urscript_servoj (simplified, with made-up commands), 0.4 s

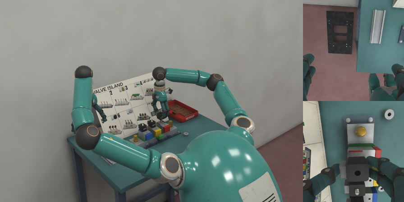R joints 137 56 -77 86 110 -101 -118, 536 -100 127, 0 0 -100, -100 -2 0, 39, tips 0 -28 145, 12 28 147, -12 28 147. L joints 169 86 -104 84 -61 115 -57, 470 346 261, 0 0 -100, 0 -100 0, 126, tips 0 75 145, 12 -74 147, -12 -74 147. Torso joints 321. Base. Camera -750 920 1007, 72 -54 -44, -61 -79 -3
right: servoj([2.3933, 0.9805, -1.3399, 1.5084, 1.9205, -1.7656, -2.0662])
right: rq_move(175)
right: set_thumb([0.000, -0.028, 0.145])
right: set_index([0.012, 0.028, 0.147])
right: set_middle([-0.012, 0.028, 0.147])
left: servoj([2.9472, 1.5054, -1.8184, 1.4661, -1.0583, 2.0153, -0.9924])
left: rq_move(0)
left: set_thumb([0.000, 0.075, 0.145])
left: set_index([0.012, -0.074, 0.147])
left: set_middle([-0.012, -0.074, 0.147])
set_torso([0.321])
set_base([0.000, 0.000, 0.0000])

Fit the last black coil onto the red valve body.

right: servoj([2.3733, 0.9840, -1.3410, 1.5276, 1.9090, -1.7476, -2.0594])
right: rq_move(205)
right: set_thumb([0.000, -0.013, 0.140])
right: set_index([0.012, 0.016, 0.144])
right: set_middle([-0.012, 0.015, 0.144])
set_base([0.000, 0.000, -0.0001])
